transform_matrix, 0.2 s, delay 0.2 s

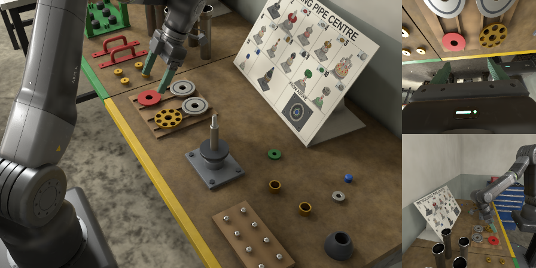R 449 294 109, -50 -1 -86, 0 -100 1, 87. Base. Camera 114 -599 809, 34 64 -69, 87 -48 -2
matrix: 0.864 0.003 -0.504 0.449 -0.001 -1.000 -0.006 0.294 -0.504 0.006 -0.864 0.109; gripper: 0.087
base: 0.000 0.000 0.000

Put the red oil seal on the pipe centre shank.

matrix: 0.864 0.001 -0.503 0.446 -0.001 -1.000 -0.003 0.321 -0.503 0.003 -0.864 0.090
